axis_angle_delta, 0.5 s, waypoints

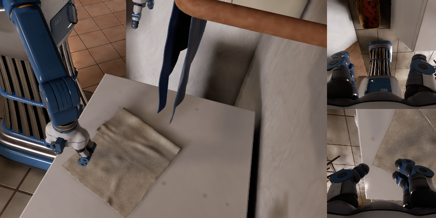R 495 -587 907, 0 0 -100, 100 3 0, 48, tips 0 -36 116, 15 35 117, -15 34 118. L 515 -41 1023, 0 0 -100, 0 -100 0, 115, tips 0 72 116, 15 -71 117, -15 -71 117. Camera 787 -1014 1636, -10 67 -74, 96 25 10

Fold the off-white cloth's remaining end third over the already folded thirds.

right position: -0.4 -0.9 -0.4; rotation: 0.00 0.00 1.00 19.0; gripper: 4.7; thumb: 0.0 0.0 0.0; index: 0.0 -0.1 0.0; middle: 0.0 0.0 0.0
left position: 0.0 0.0 0.0
